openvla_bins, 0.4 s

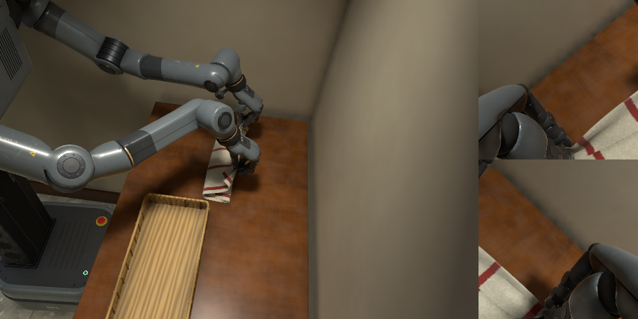R 3 17 1092, -21 62 75, 98 13 17, 0, tips 16 36 124, 24 49 124, 6 48 125, -13 47 121. L 18 -120 1212, -21 61 76, -97 -23 -9, 0, tips 16 -36 125, 24 -50 125, 6 -48 125, -13 -48 121. Base. Camera 943, 8 -63 -77

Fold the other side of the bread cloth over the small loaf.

124 127 129 128 128 128 0 128 128 128 128 128 128 128 128 128 128 128 128 124 127 129 128 128 128 0 128 128 128 128 128 128 128 128 128 128 128 128 131 128 128
